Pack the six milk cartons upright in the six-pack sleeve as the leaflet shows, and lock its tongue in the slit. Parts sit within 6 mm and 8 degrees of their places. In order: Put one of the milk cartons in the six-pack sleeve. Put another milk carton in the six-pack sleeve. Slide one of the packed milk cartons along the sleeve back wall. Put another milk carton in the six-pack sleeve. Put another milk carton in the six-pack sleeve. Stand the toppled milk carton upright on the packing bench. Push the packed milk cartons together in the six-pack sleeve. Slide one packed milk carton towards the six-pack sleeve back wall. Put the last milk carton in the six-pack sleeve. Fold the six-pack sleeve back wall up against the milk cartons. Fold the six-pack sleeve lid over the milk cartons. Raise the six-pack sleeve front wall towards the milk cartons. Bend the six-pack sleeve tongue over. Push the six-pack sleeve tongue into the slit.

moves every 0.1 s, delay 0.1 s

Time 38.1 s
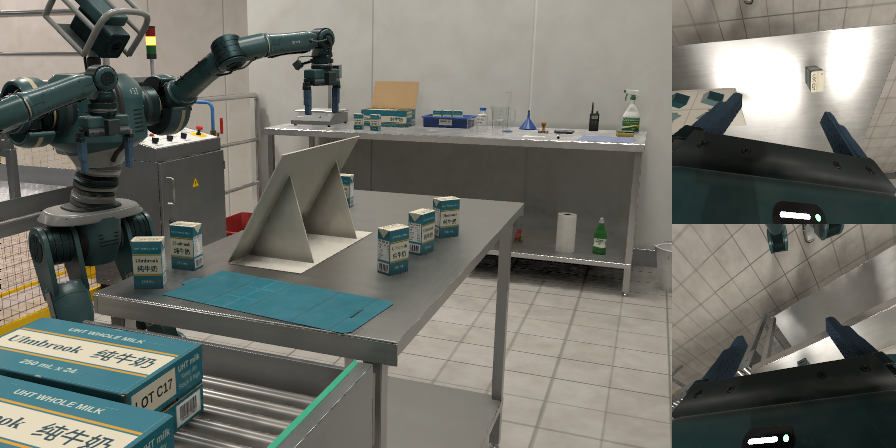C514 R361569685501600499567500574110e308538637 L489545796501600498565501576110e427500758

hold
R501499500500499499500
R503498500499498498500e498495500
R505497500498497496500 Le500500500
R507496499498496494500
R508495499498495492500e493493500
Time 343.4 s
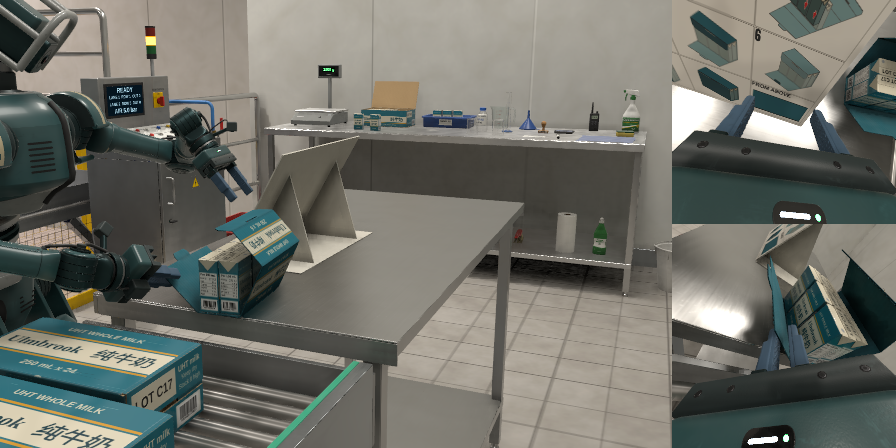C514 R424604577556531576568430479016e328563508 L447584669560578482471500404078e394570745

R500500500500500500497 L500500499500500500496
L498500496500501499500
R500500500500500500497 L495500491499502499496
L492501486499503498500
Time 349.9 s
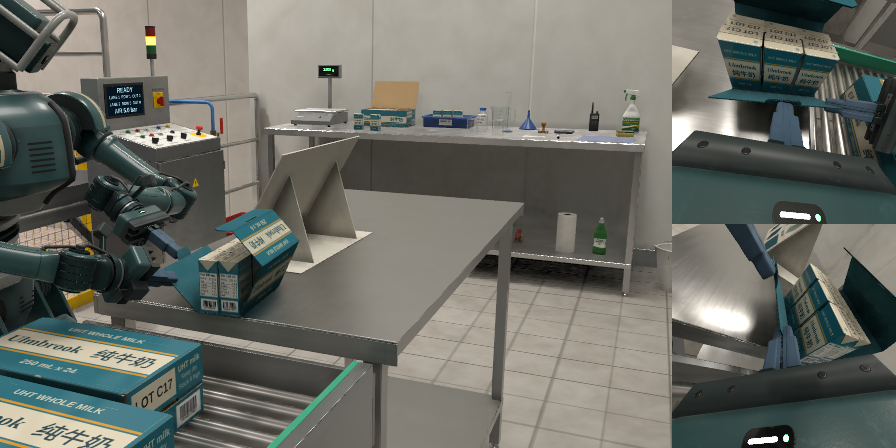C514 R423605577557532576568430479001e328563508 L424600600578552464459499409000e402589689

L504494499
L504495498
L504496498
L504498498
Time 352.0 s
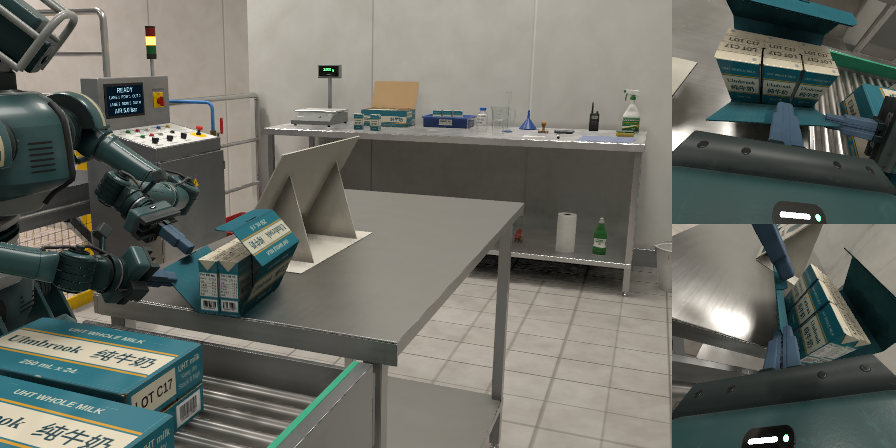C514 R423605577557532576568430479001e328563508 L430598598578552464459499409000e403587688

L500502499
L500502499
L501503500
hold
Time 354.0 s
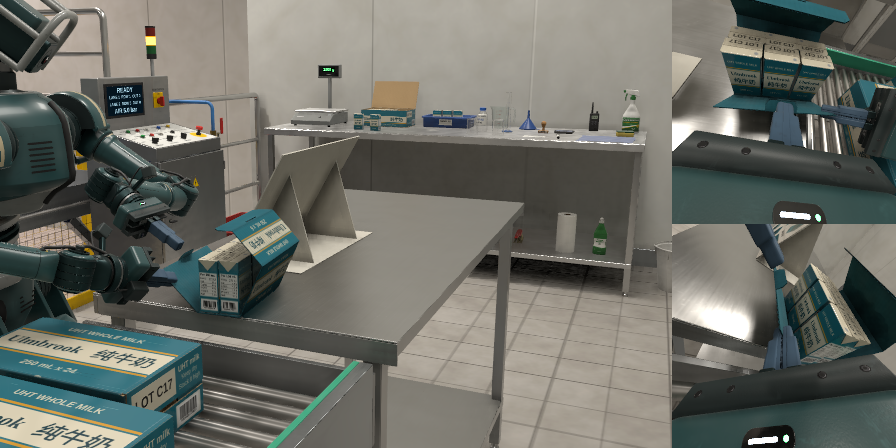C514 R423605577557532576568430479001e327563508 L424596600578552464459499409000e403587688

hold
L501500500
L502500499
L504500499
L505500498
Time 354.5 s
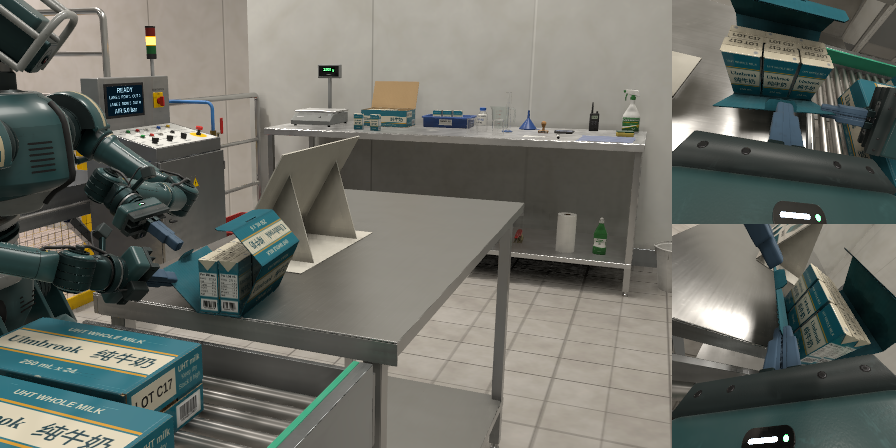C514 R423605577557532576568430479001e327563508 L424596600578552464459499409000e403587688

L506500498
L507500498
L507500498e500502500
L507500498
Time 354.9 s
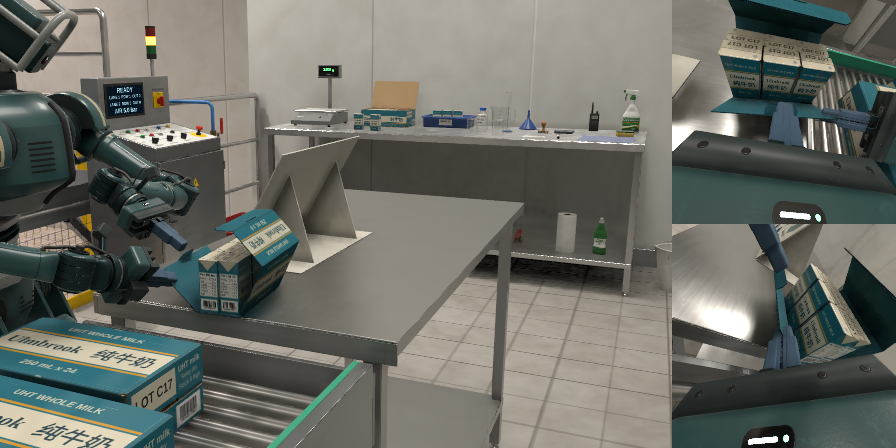C514 R423605577557532576568430479001e327564508 L427596599578552464459499409000e403587688

L506502498
L506503498
L504505498
L503506498
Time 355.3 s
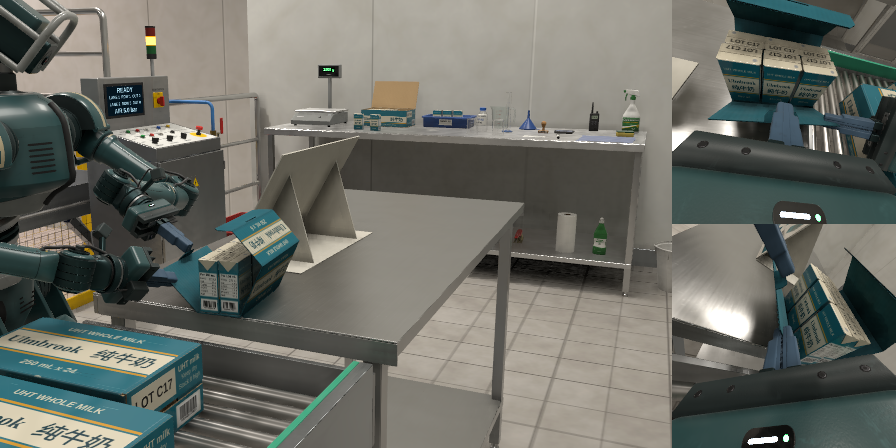C514 R423605577557532576568430479001e327564508 L430597598578552464459499409000e403587688

L502506499
L502506500
L501505500
L500504500
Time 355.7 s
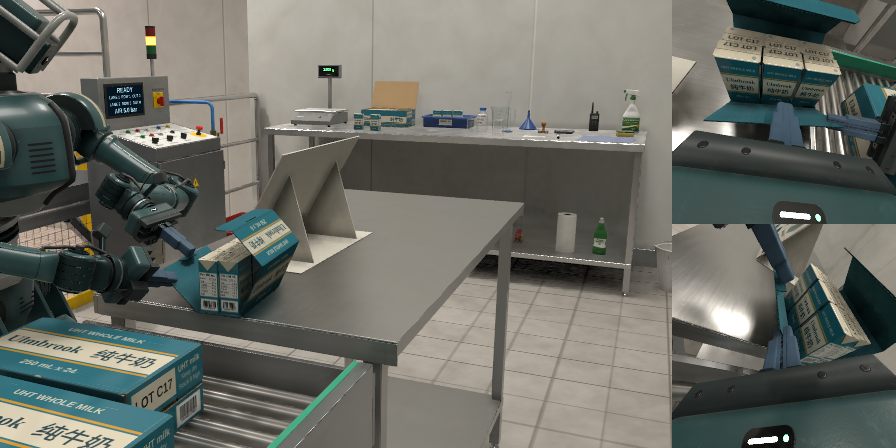C514 R423605577557532576568429479001e327564508 L431599598578552464459499409000e403588689

hold
hold
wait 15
L499499500
L497497500
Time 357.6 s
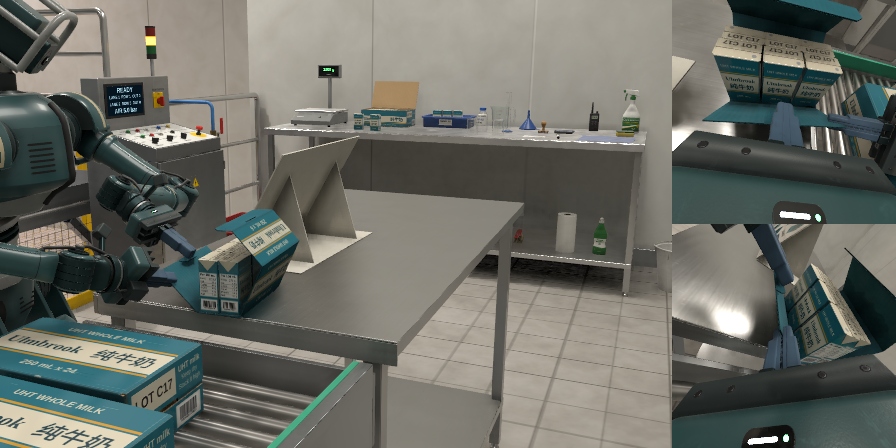C514 R423605577557532576568429479001e327564508 L431600598578551464459499409000e402588689

L495493501
L494492502
L492494503
L489498503
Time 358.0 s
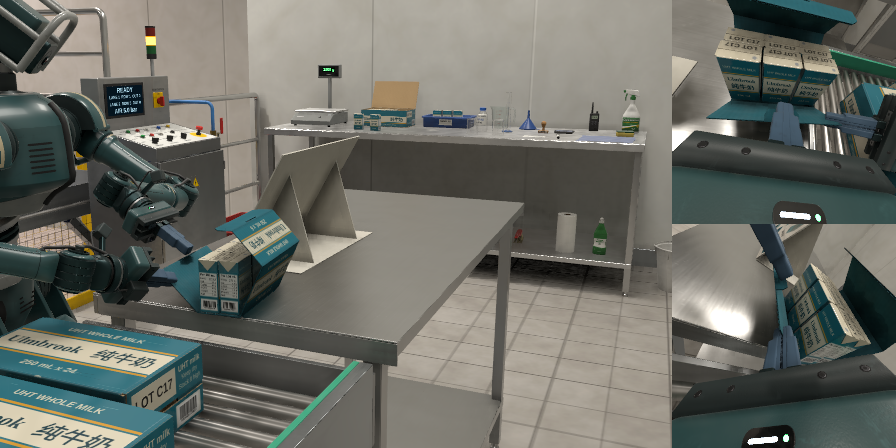C514 R423605577557532576568430479001e327564508 L429597599578552464459499409000e403587688

L487500504
L487500504
L490501503
L492501502
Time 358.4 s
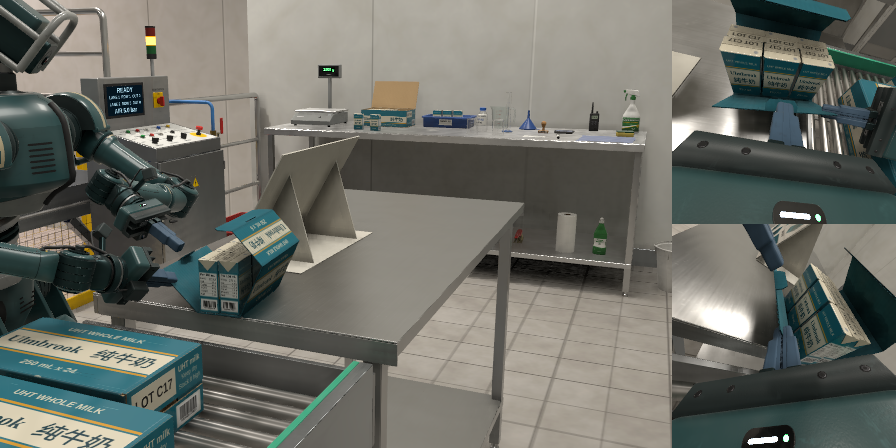C514 R423605577557532576568430479001e327564508 L424597600578552464459499409000e402588688

hold
hold
hold
L499501500500500499500
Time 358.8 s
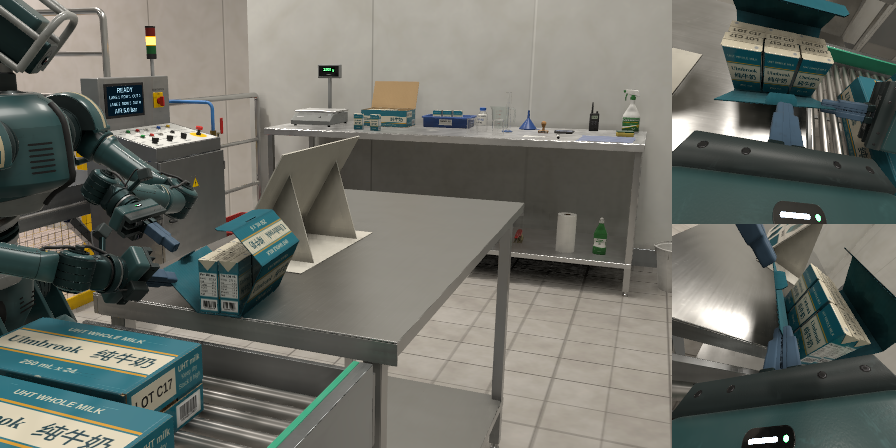C514 R423605577557532576568430479001e327564508 L422597601578552464459499409000e402589688

L499503500499500498500
L498505500498499497500
L498506500498499496500
L498507500498499495500
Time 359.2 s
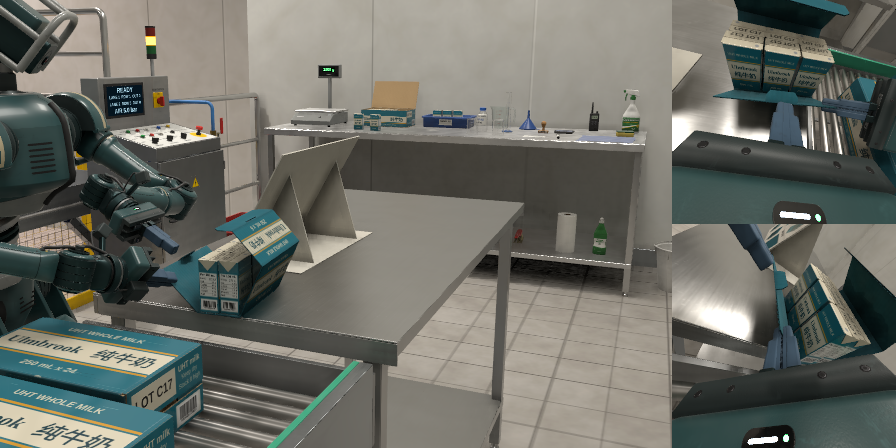C514 R423605577557532576568430479001e327564508 L422599601580548464460499409000e401589689

L498507501498499495500
L498508501497499495500
L499509500497499495500
L502510497498499494500
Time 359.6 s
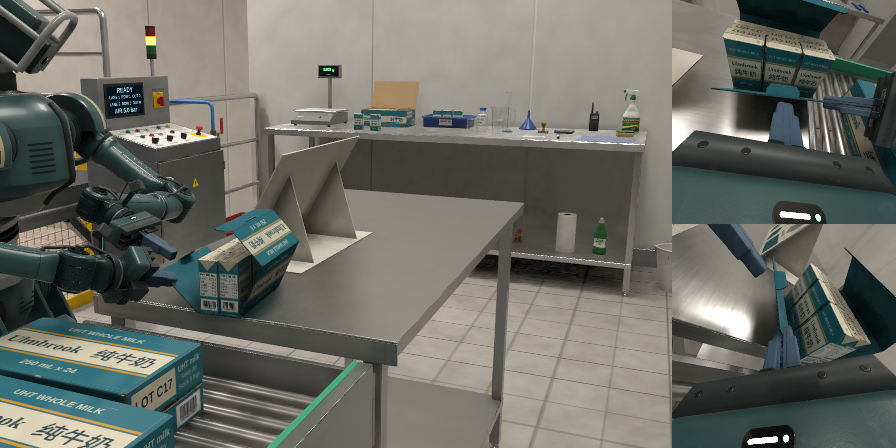C514 R423605577557532576568430479001e327564508 L421602601584540464461499408000e400592690

L505511494498499494500
L506511493498499495500
L507511493497499495500
L508507493498499496500
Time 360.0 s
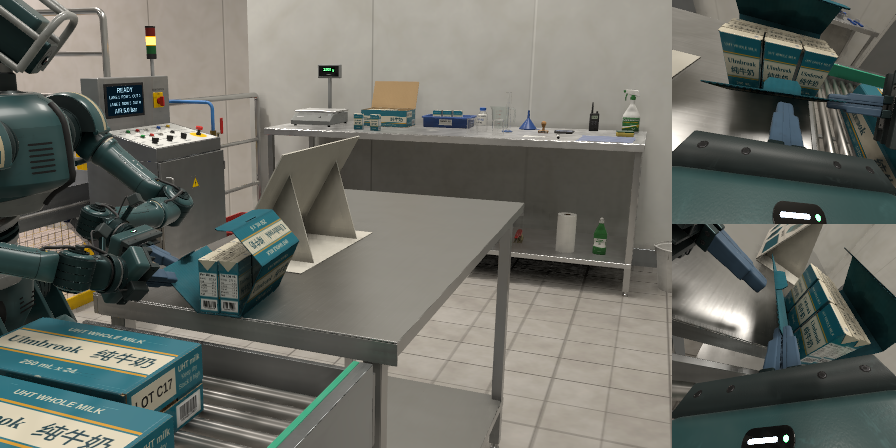C514 R423605577557532576568430479001e327564508 L424607598588532464462499407000e398594688

L509503495499499497500
L508500496
L506499497
hold
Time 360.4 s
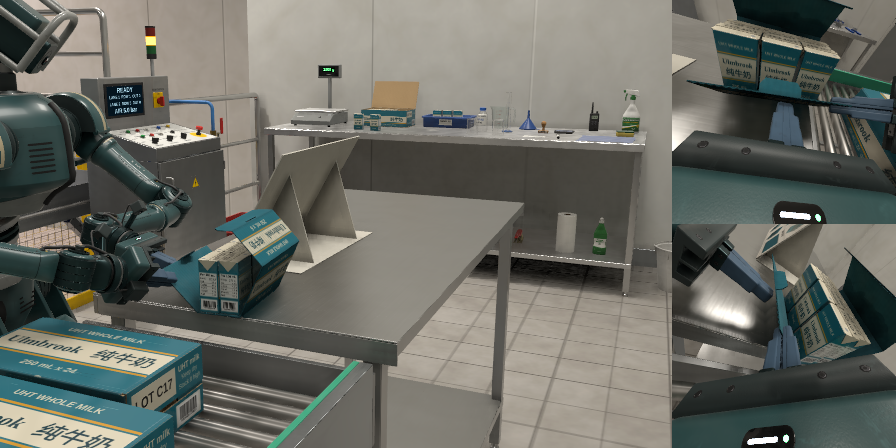C514 R423605577557532576568430479001e327564508 L427608597589529464463499407000e398594688

L501499500
hold
hold
R499500499500500500521
hold
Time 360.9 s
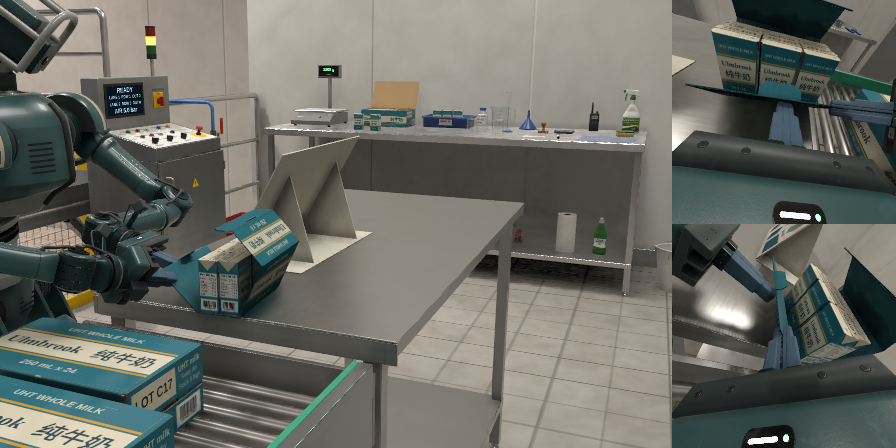C514 R423605577557532576568430479001e327564508 L427607597589529464463499407000e399593687

R499500499
hold
hold
hold
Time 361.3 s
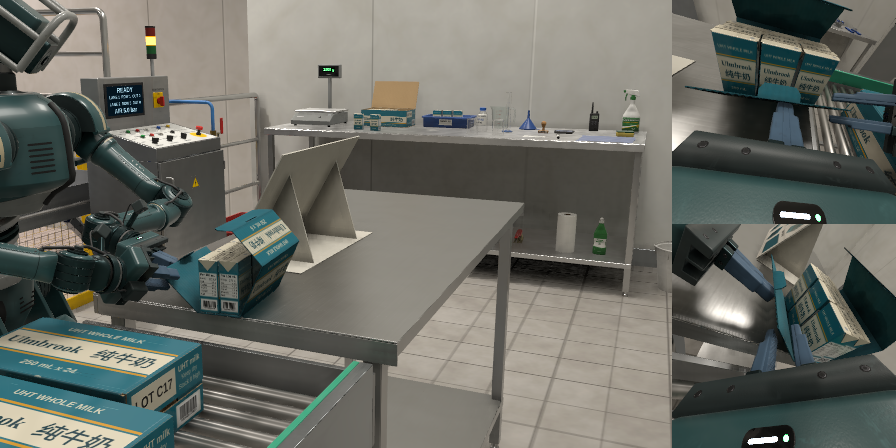C514 R423605577557532576568430479022e327563508 L427607597589529464463499407000e398593687

R497498496
R494497492500500500503
R491495488
R490493485500500501504
R492491484501500503500
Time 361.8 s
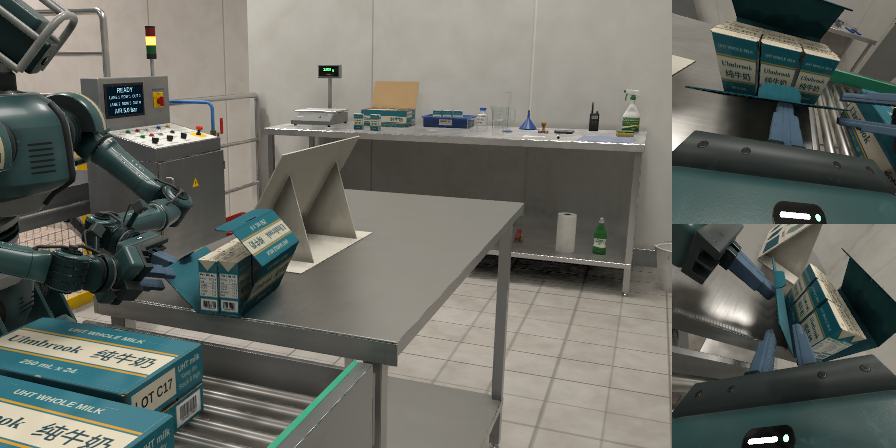C514 R420604573557532576568430479028e323559507 L427607597589529464463499407000e399593687

R497490485502501505506
R505488487504501509500
R512485489505502512507
R515484490505502514500
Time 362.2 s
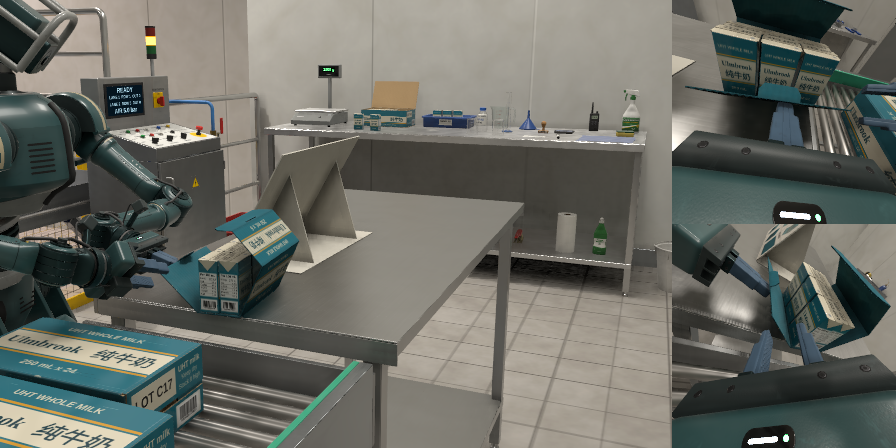C514 R420599567555535576574438475039e323556507 L427607597589529464463499407000e399593687

R516484490506502515507
R516485490506502515500
R516485490506502515506
R515484490506502515500e518500501
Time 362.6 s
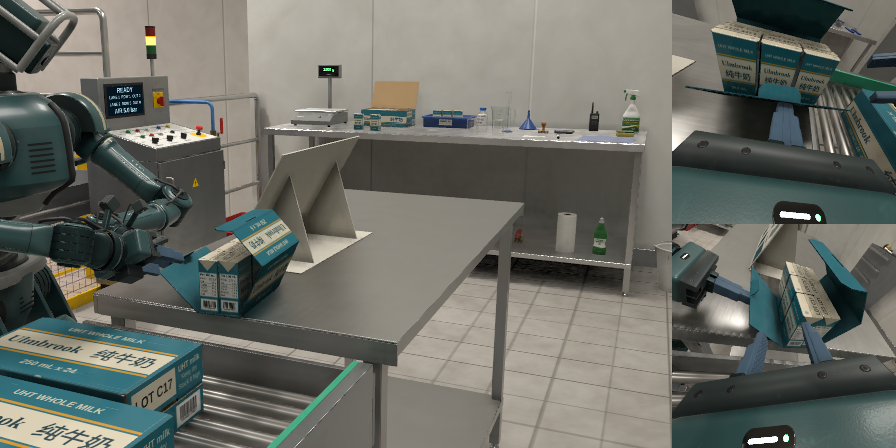C514 R427592563549540578585457469053e329558507 L427607597589529464463499407000e398593687

R515483490506502515506
R518483491505502515500
R522485492505502515503
R529485493504503515500
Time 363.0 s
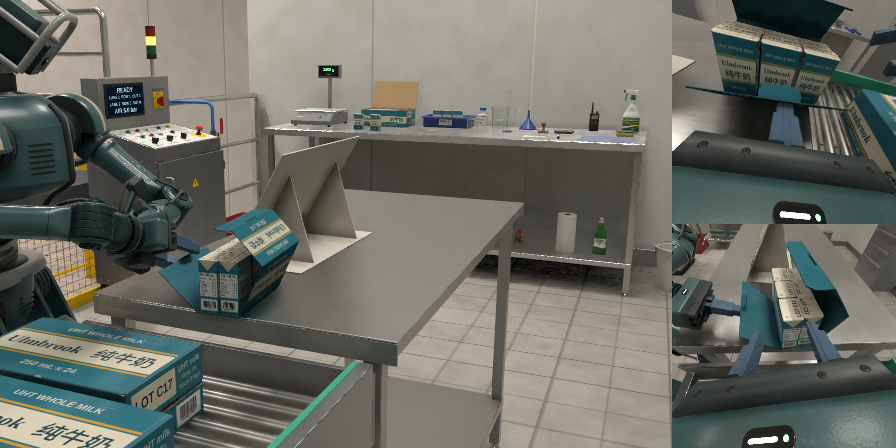C514 R435585559541544580591480464064e339559509 L427607597589529464463499407000e399593687

R535486495503503515504
R538487496502503515500
R539488496502503516503
R538487496502503516500
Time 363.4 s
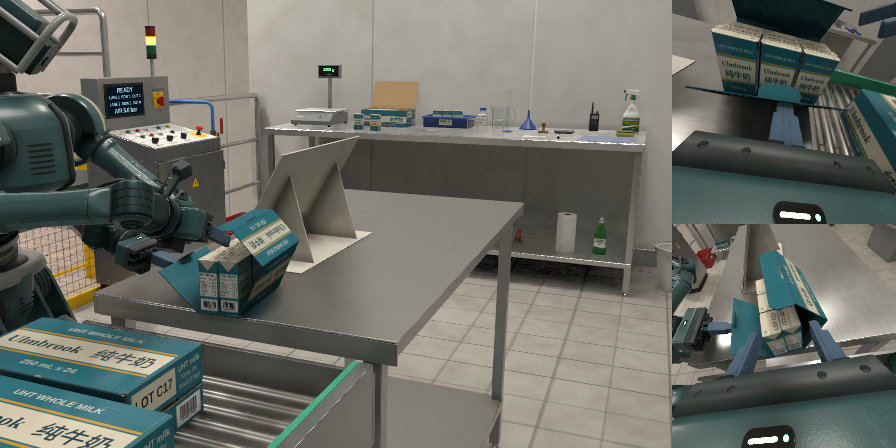C514 R450579556533549580592503460071e359558516 L427607597589529464463499407000e399593687

R538487496502503515500
R535490500502503513500
R530494506501502511500
R522501515500501507500
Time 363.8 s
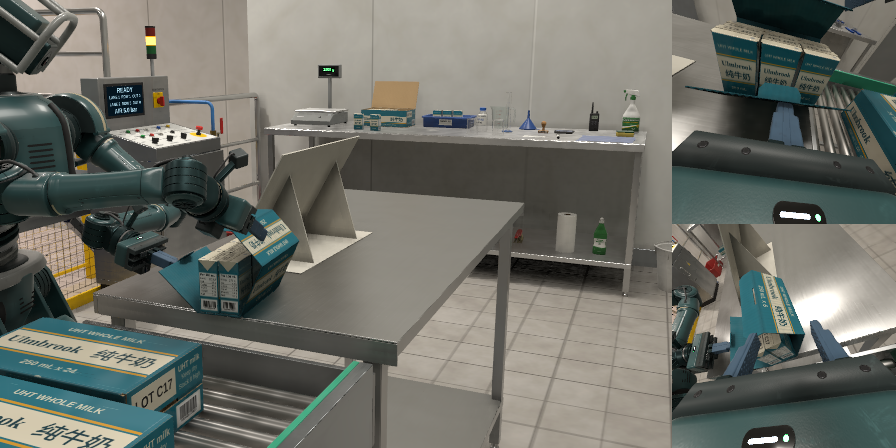C514 R465574556525553581587523457071e380552532 L427607597589529464463499407000e399593687

R516507522500501503505
R511510522
R508510520
R505507516500500499497
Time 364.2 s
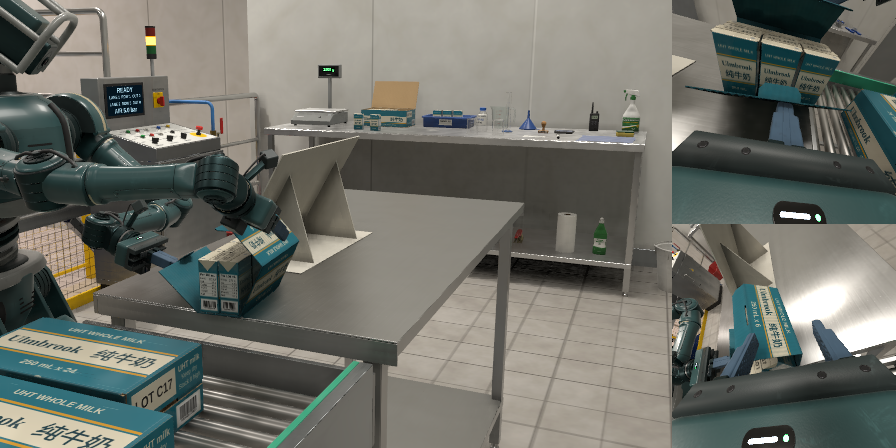C514 R471577564523554581586528457076e384552538 L427607597589529464463499407000e399593687

R503505512
R502503506
R501501502
hold
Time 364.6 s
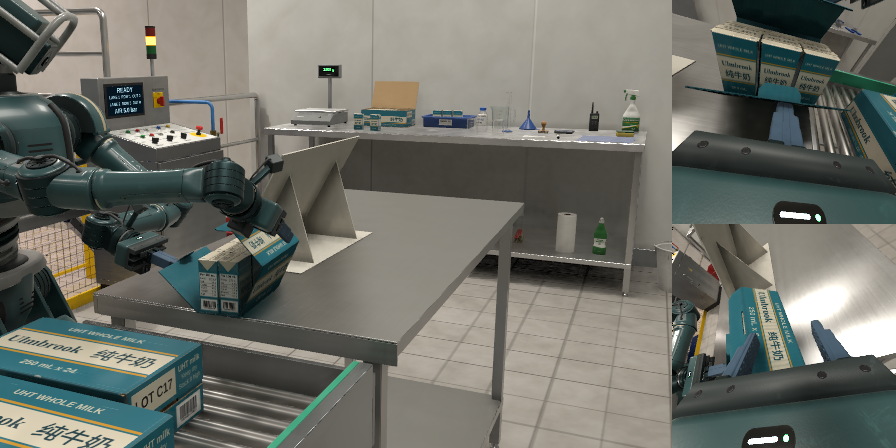C514 R472579569523554581586527457073e385554538 L427607597589529464463499407000e399593687

hold
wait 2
R499501500
R497503501
R495504502
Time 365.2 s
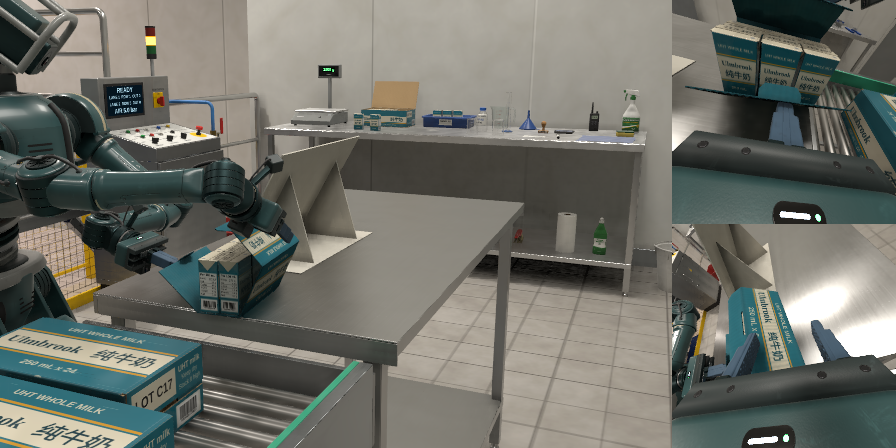C514 R472579569524554581586527457073e384554537 L427607597589529464463499407000e399593687

R493505502500501500500
R491505503
R489505504
R488504504
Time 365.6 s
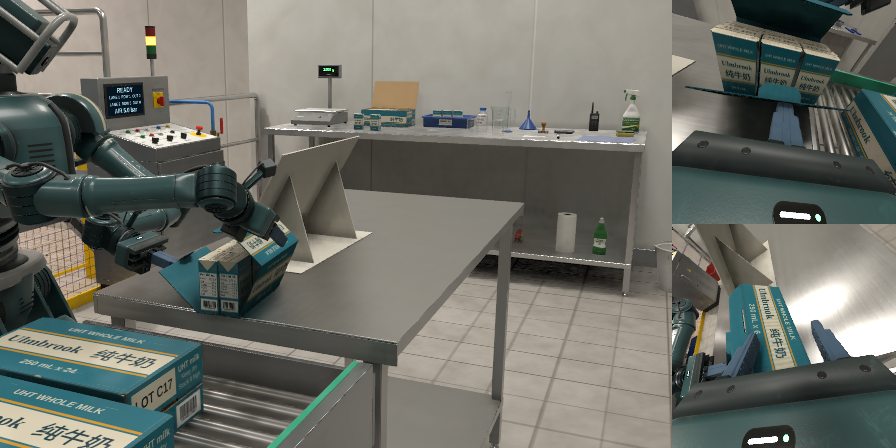C514 R468581571524554580586527456073e379557532 L427607597589529464463499407000e399593687

R487504504
R487504504
R488505504
R489506503
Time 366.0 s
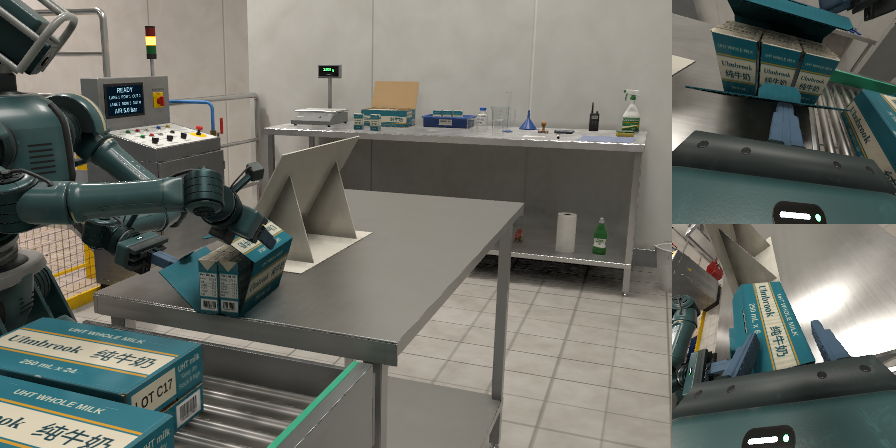C514 R463583572525554580586527456073e374559527 L427607597589529464463499407000e399593687

R489507503e489500491
R488508504
R488507504
R489508503
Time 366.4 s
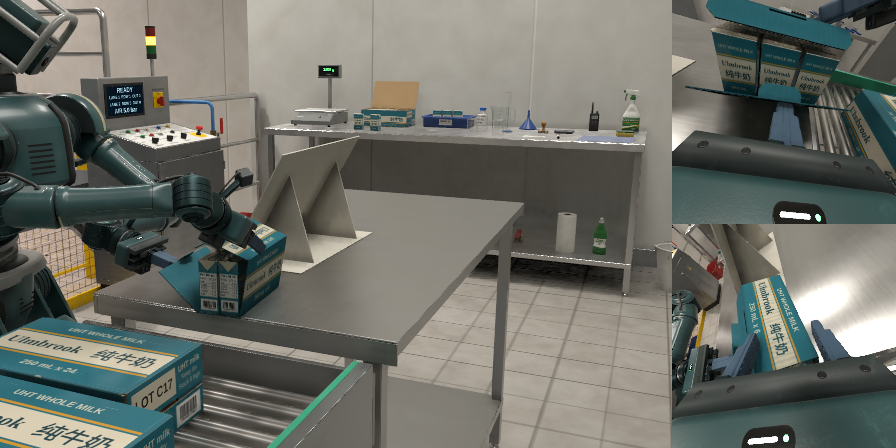C514 R458586573525554580586527456073e370559524 L427607597589529464463499407000e399594687

R490508503
R491508503
R493507502
R495505501
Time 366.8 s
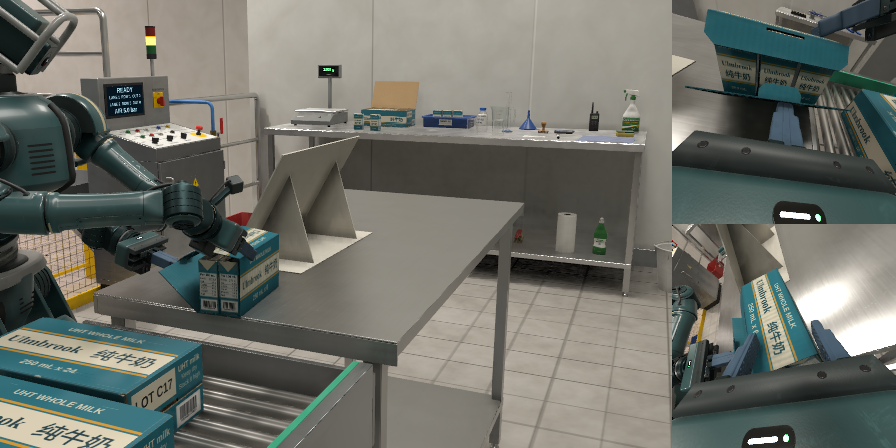C514 R454589575524554580585527456073e365561521 L427607597589529464463499407000e399594687

R496504502
hold
R500501500
hold
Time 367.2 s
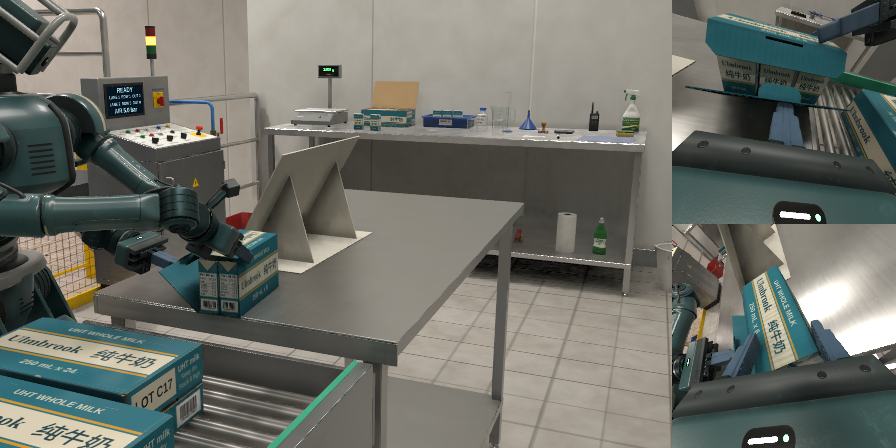C514 R453590575524554580586527456073e365561520 L427607597589529464463499407000e399594687

hold
L501500499
L502499499
L503497499
L503497500500501500500
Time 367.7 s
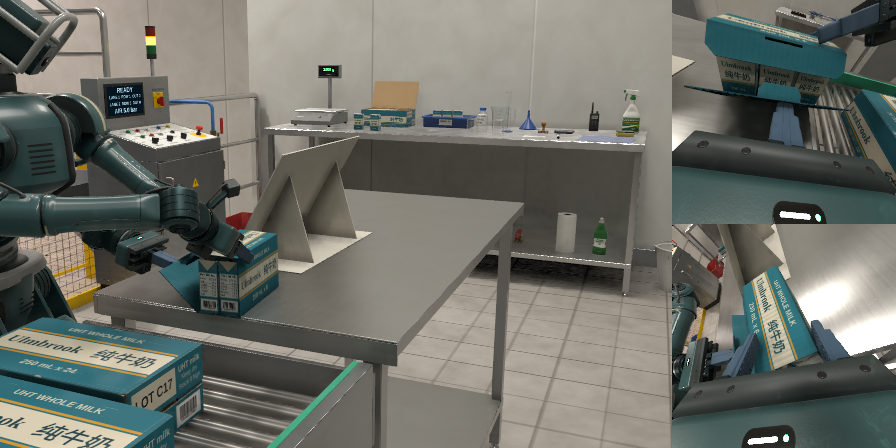C514 R453590575524554580586527456073e365561520 L428607596589529464463499407000e399593687

L504496499
R500501500 L505496499
L505495498
L505495498
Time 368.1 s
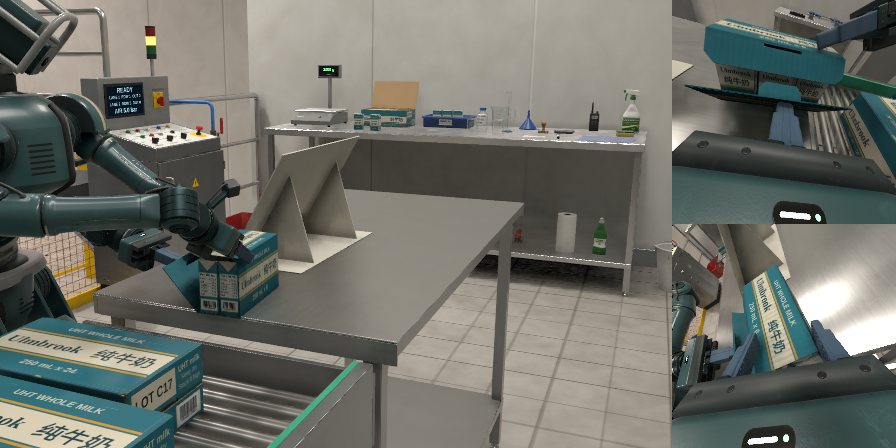C514 R453590575524554580586527456073e365561520 L429605596588529464462499407000e400592688

L505495498
L506496499
L506496498
L506497498
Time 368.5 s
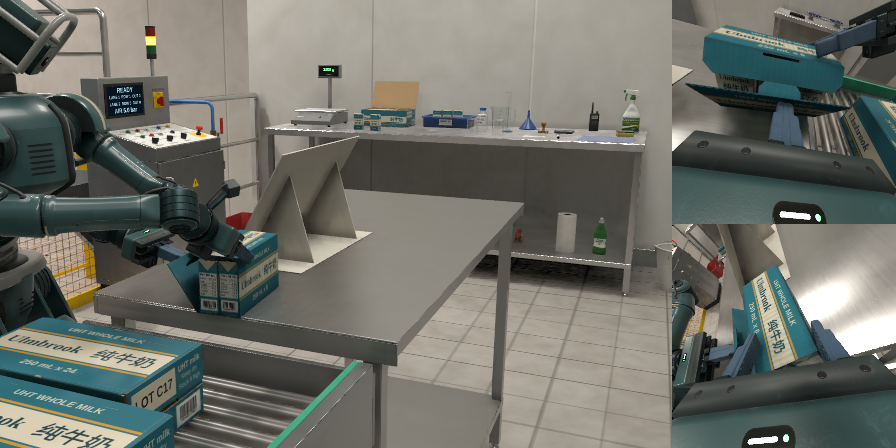C514 R453590575524554580586527456073e365562520 L432603595588529464462499407000e401591687

R500501500 L506497498
L506496498
L507496498
L507497498
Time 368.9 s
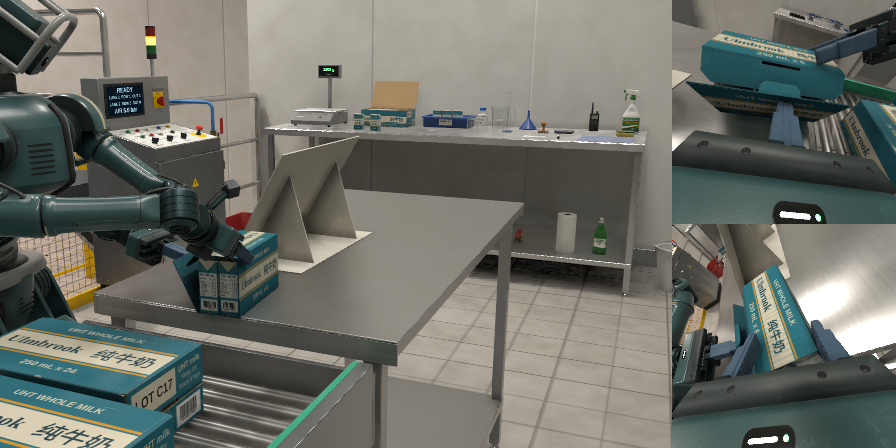C514 R453591575524554580586527456073e365562520 L434602595588529464462499407000e401590687

L506497498
L506498498
R500501500 L506498498
L505499499
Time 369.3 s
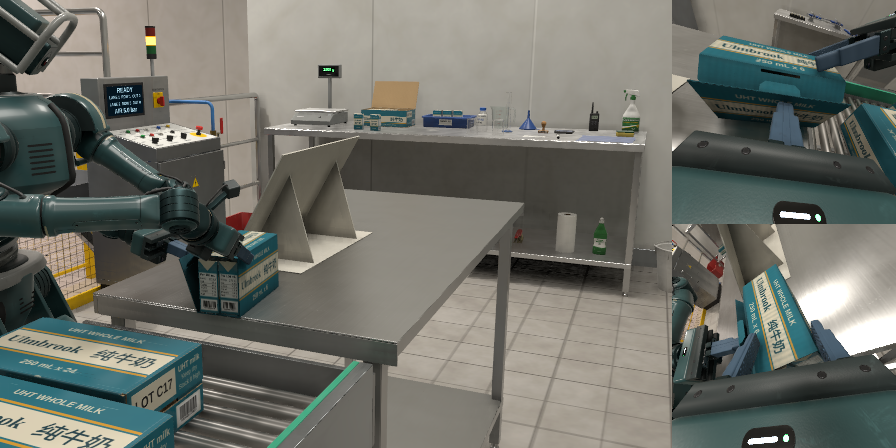C514 R453591575524554580586527456073e365562520 L437601594588529464462499407000e402589687

L504499499
R500501500 L504499499
hold
hold
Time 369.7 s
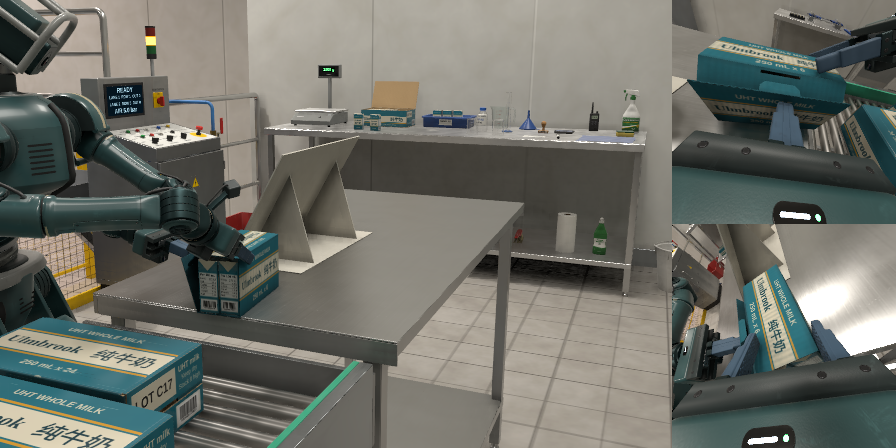C514 R453591575524554581586527456073e365562521 L437601594588530464462499407000e402589686

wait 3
L503499499
L504499499
L505499499
L505499499
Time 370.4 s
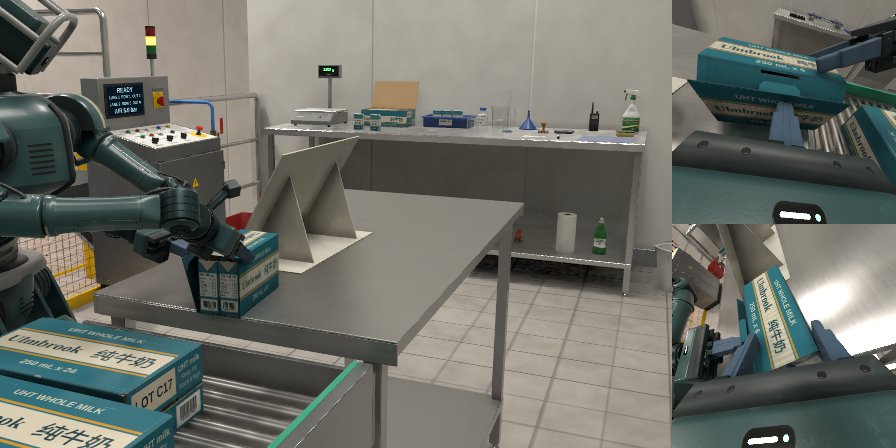C514 R453590575524554581585527456073e365562521 L438601594588530464462499407000e402588686

hold
L503499499
hold
hold
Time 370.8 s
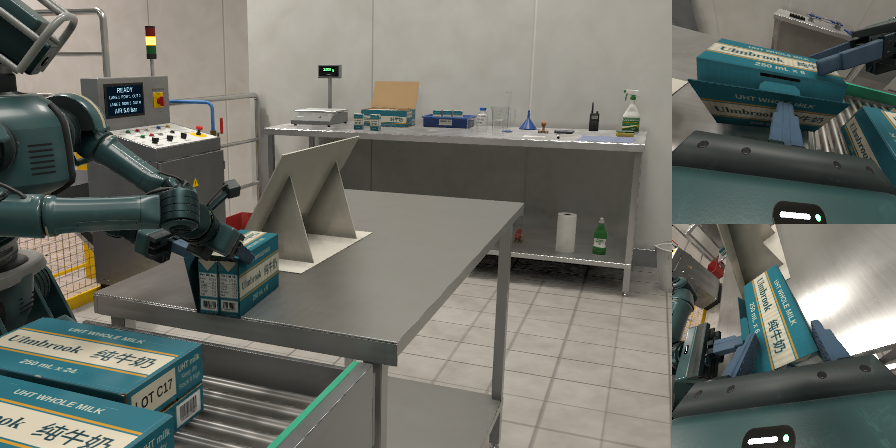C514 R453590575524554581586527456073e365562521 L439600593588530464462499407000e402588686

hold
L502499500
hold
R499503500 L503499499
hold
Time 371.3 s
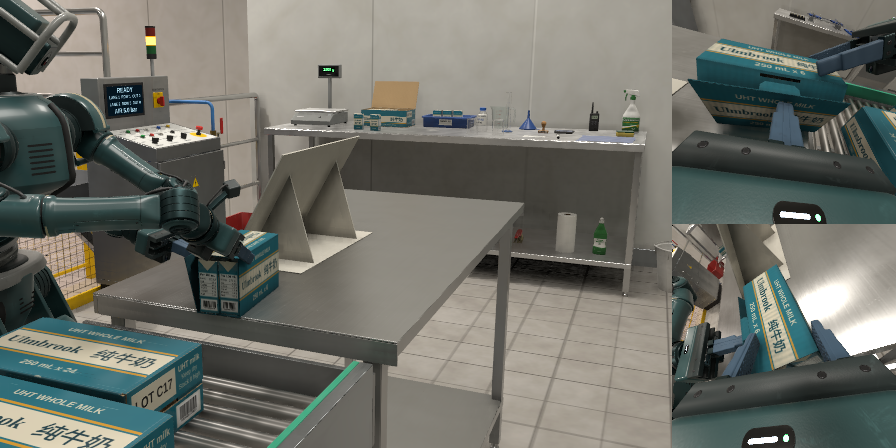C514 R453591575524554581586527456073e365562521 L439600593588530464462499407000e402588686

R499504500 L503499499
hold
R500504500
R500504501 L502499500
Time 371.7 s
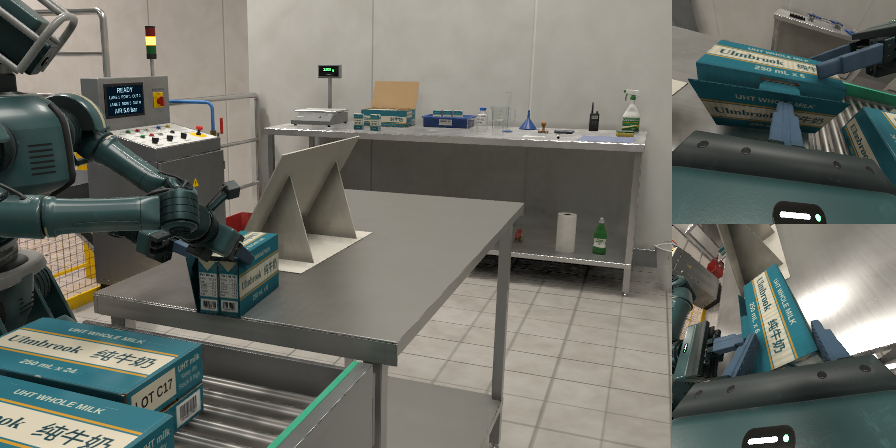C514 R453591575525554581586527456073e365562521 L439600593588530464462499407000e402588686

hold
hold
L501500500
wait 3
L502500500
L503499499
